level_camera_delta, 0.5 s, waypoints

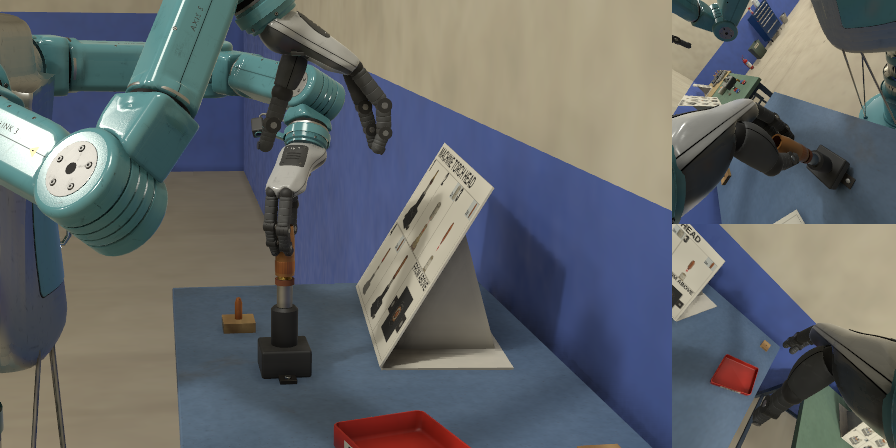R -12 168 1171, 0 100 0, 99 0 14, 96, tips 15 -12 123, 24 105 124, 6 106 125. L -64 360 1503, 0 100 1, 21 -1 98, 18, tips 15 -30 124, 24 -63 125, 6 -63 124. Base. Camera 545, 0 22 98, 100 -2 0

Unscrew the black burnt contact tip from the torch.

R500500500500500500500t500500500i499500500m499500500 L499501500500409500485t503477492i498512496m500511496 B500500500
